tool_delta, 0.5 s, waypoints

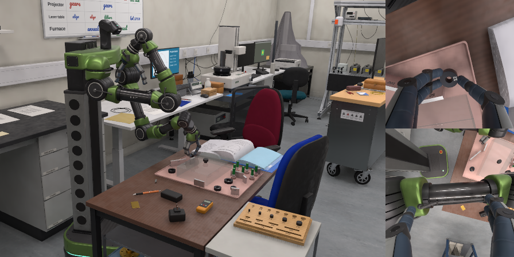R -305 325 1847, 0 100 0, 99 0 -15, 126, tips 0 -75 146, 12 74 147, -12 74 147. L 20 803 2080, -3 100 -2, 81 3 59, 25, tips 0 22 145, 12 -21 146, -12 -20 146. Base. Camera 1586, 1 29 96, 100 -3 0

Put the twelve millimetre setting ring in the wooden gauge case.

R501500500500500500500 L535535429500500500486t500485495i500513496m500512496
